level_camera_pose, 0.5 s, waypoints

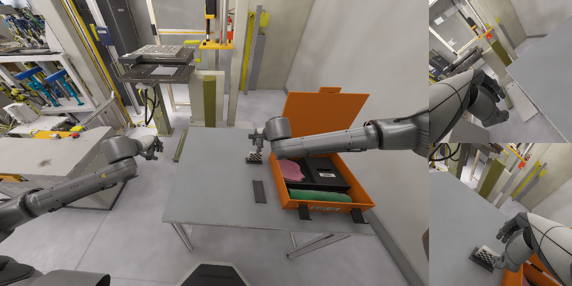R 212 518 499, 1 100 0, 6 0 100, 41, tips 14 23 134, 25 80 135, 6 79 135, -11 80 131. L -271 514 451, 3 98 17, -13 18 -98, 27, tips 15 -29 134, 25 -72 135, 6 -72 135, -11 -72 132. Base. Camera 1452, 0 70 71, 100 0 0
R553630375501600500506500600041t500500500i500500500m500500500r500500500 L432628363503598517487518402027t500500500i500500500m500500500r500500500 B500500500

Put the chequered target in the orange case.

R555642375500600500507500600041 L432628363503598517487518402028r500501500
